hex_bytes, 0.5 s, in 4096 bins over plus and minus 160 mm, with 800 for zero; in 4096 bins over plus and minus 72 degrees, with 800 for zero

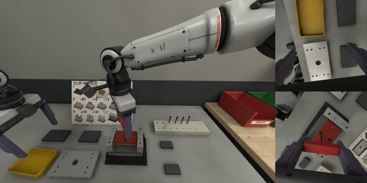R -54 309 244, 0 100 0, -45 0 89, 75. L -398 350 228, 0 100 0, 3 0 100, 128. Base. Camera 527, 0 51 86, 100 0 0

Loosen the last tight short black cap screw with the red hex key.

80080983080280371C7D3800800800800800800004800800800
